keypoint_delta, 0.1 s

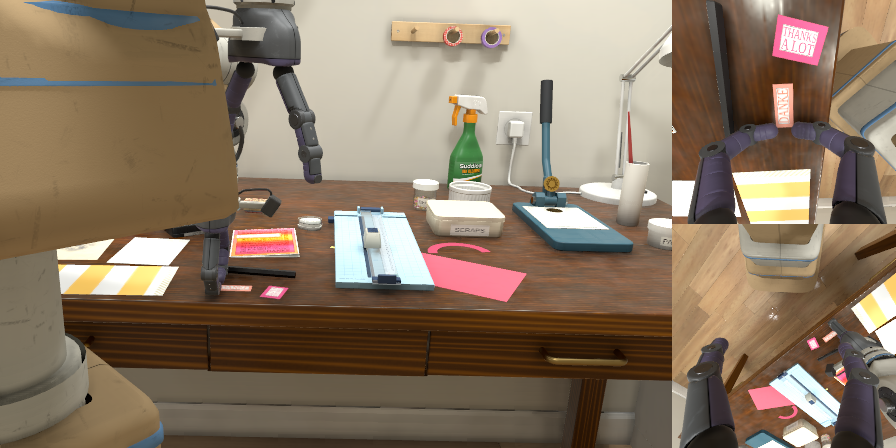R -72 121 639, 0 100 0, -72 0 70, 126, tips 0 -74 146, 0 74 147. L -153 339 794, 0 100 0, 1 0 -100, 14, tips 0 16 129, 0 -14 130. Camera 336, 1 29 96, 100 -3 0

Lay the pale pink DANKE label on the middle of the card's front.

L500498499501500514501500487t500493496i500511494
